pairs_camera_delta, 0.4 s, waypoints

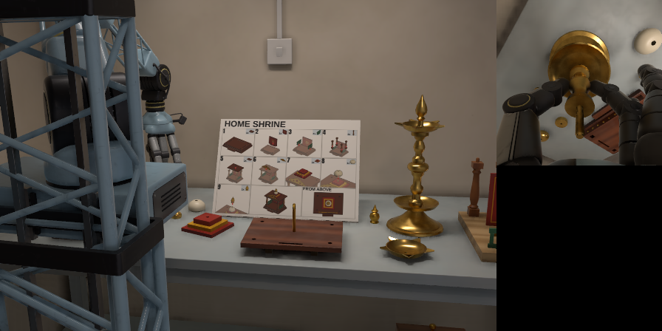R -284 0 1666, 2 97 25, 49 20 -85, 28, tips 0 -26 176, 30 95 177, 0 25 177, -30 95 176. Camera 521, -2 -97 -25

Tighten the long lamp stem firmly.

position x=+2 y=+0 z=+0 rotation rx=+0.5 ry=+25.7 rz=+6.4 grip=-14 thumb thumb_x=+0 thumb_y=+11 thumb_z=-3 index index_x=+0 index_y=+0 index_z=+0 middle middle_x=+0 middle_y=-16 middle_z=-6 ring ring_x=+0 ring_y=+0 ring_z=+1
